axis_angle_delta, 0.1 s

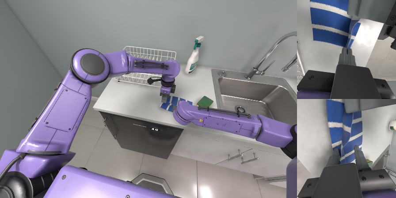R 535 -73 38, 65 -3 -76, 76 -3 65, 40. L 556 25 65, -8 0 -100, -100 4 8, 2. Camera 124 17 597, 61 14 -78, 23 -97 0

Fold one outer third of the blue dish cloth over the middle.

right position: 0.6 0.0 0.1; rotation: 0.08 1.00 0.01 0.6
left position: 0.0 0.0 0.0; rotation: -0.17 0.98 0.04 0.1; gripper: 0.1
